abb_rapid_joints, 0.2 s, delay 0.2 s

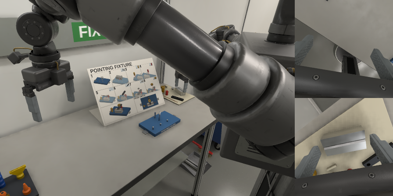R joints 105 77 -127 89 -68 4 -125, 397 -623 51, 0 0 -100, -72 70 0, 94. L joints 127 21 -127 85 -72 36 148, 583 247 302, 0 0 -100, 0 -100 0, 110. Torso joints 786. Base. Camera 181 582 575, 32 -83 -46, -93 -38 4
T_ROB_R: MoveAbsJ [104.9,77.3,-126.5,88.6,-68.3,3.9,-124.8], vmax, fine, tool0;
T_ROB_R: g_MoveTo 94.0;
T_ROB_L: MoveAbsJ [127.0,21.3,-126.9,84.8,-71.9,35.8,148.0], vmax, fine, tool0;
T_ROB_L: g_MoveTo 110.0;
Set_torso [785.9];
Set_base [0.0,0.0,0.0];

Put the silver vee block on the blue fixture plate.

T_ROB_R: MoveAbsJ [100.4,77.0,-124.3,87.8,-65.9,3.4,-125.1], vmax, fine, tool0;
T_ROB_L: MoveAbsJ [126.9,21.3,-126.8,84.8,-71.9,35.8,148.1], vmax, fine, tool0;
